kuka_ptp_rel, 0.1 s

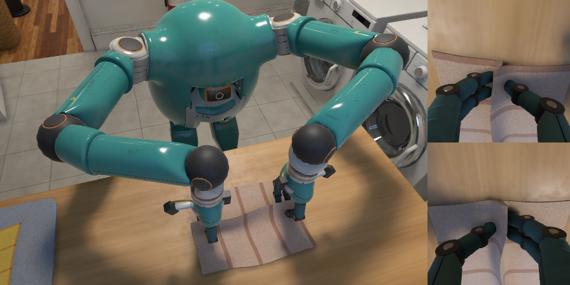R joints 113 57 -68 91 -83 98 63, 542 -136 20, -1 -1 -100, -100 3 1, 12, tips 0 -12 146, 12 17 147, -12 18 146. L joints 131 47 -92 84 -69 84 62, 544 56 20, -1 0 -100, 100 -1 -1, 11, tips 0 15 146, 12 -12 147, -12 -16 147. Torso joints 384. Camera 809 -200 647, -61 18 -77, 27 96 0

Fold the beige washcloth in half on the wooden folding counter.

R: PTP_REL {A1 0.01, A2 -0.02, A3 0.00, A4 -0.06, A5 0.00, A6 0.01, A7 -0.04}
R: GRIP(0.0)
R: SET_thumb({thumb_x 0.0, thumb_y 1.3, thumb_z 0.1})
R: SET_index({index_x 0.0, index_y -1.0, index_z 0.1})
R: SET_middle({middle_x 0.0, middle_y -1.0, middle_z 0.0})
L: PTP_REL {A1 0.00, A2 -0.03, A3 0.00, A4 -0.07, A5 0.01, A6 0.01, A7 -0.04}
L: GRIP(0.0)
L: SET_thumb({thumb_x 0.0, thumb_y -1.0, thumb_z -0.8})
L: SET_index({index_x 0.0, index_y 1.3, index_z -1.1})
